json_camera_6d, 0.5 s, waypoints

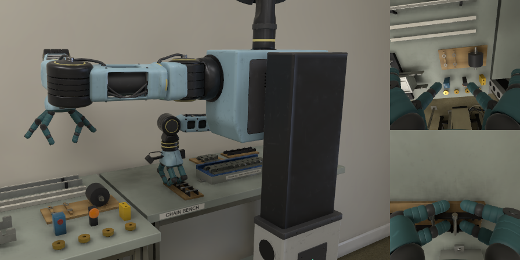R -78 194 1315, 4 97 24, -49 -19 85, 14, tips 19 -15 109, 19 15 109, -19 15 109, -19 -15 109. L -385 22 1099, 0 98 21, 90 -9 42, 112, tips 19 92 115, 19 -92 115, -19 -32 131, -19 31 132. Base. Camera 483, 1 -98 -22
{"right": {"position": [-0.078, 0.194, 1.315], "rotation": [-0.872, 0.154, -0.465, -0.489, -0.193, 0.851], "gripper": 0.014, "thumb": [0.019, -0.015, 0.109], "index": [0.019, 0.015, 0.109], "middle": [-0.019, 0.015, 0.109], "ring": [-0.019, -0.015, 0.109]}, "left": {"position": [-0.385, 0.022, 1.099], "rotation": [-0.432, -0.194, 0.881, 0.902, -0.088, 0.423], "gripper": 0.112, "thumb": [0.019, 0.092, 0.115], "index": [0.019, -0.092, 0.115], "middle": [-0.019, -0.032, 0.131], "ring": [-0.019, 0.031, 0.132]}, "base": [0.000, 0.000, 0.000]}

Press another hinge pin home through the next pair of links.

{"right": {"position": [-0.079, 0.197, 1.316], "rotation": [-0.871, 0.153, -0.466, -0.489, -0.193, 0.851], "gripper": 0.005, "thumb": [0.019, -0.010, 0.109], "index": [0.019, 0.010, 0.109], "middle": [-0.019, 0.010, 0.109], "ring": [-0.019, -0.010, 0.109]}, "left": {"position": [-0.385, 0.022, 1.099], "rotation": [-0.432, -0.194, 0.881, 0.902, -0.088, 0.423], "gripper": 0.112, "thumb": [0.019, 0.092, 0.115], "index": [0.019, -0.091, 0.115], "middle": [-0.019, -0.032, 0.131], "ring": [-0.019, 0.031, 0.131]}, "base": [0.000, 0.000, 0.000]}
